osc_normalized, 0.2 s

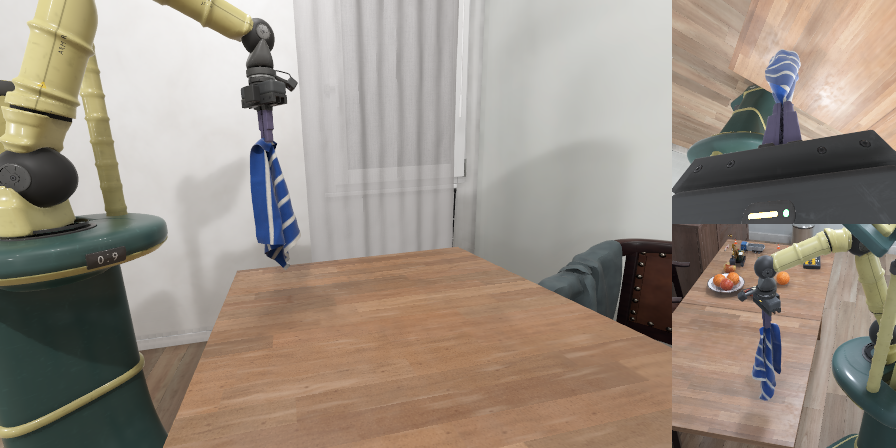R 268 391 405, 0 0 -100, 100 0 0, 2. Camera 847 -144 339, -57 80 -21, 82 57 -5

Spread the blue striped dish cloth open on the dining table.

[-0.005, -0.039, -0.112, 0.000, 0.000, 0.000, 1.00]
